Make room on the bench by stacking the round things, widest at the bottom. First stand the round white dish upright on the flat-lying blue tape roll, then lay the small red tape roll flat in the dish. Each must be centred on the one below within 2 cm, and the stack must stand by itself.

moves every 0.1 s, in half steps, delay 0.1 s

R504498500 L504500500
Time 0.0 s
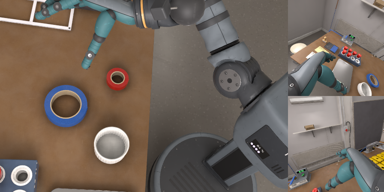C565 R489653341436561453429476566096t515488623i521606624m504606625r487607622l472604602e554666402 L536690243464559572578477558096t515512623i521394624m504394625r487393622l472396602e617707221

R508506497502496500500
R514520495504490498500
R519540492506482496500 L502498500
R527558488510476495500
R529558484512474495500
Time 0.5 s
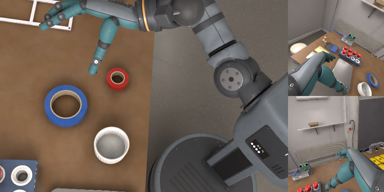C565 R492660339442564449422476558096t515488623i521606624m504606625r487607622l472604602e551673403 L536689243464559572578477558096t515512623i521394624m504394625r487393622l472396602e617707221

R525546484510478495500e417604439
R521540486508480495500e436588437 Le500500500
R521544488508480495500e471570460
R527556488511476493500e488566473
R531568485513472493500e500570480 L504500502
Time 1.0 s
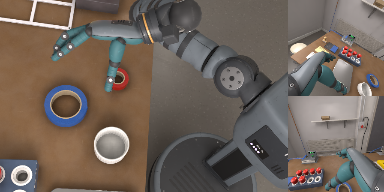C565 R500676334459572443409476534096t515488623i521606624m504606625r487607622l472604602e534703389 L536689243464559572578477558096t515512623i521394624m504394625r487393622l472396602e617707221

R529574484513470493500e513572489
R527574484513468493500e522570494
R527574484513466493500e530566499
R525574486513468491500e537560507
R523576486511468491500e547554512
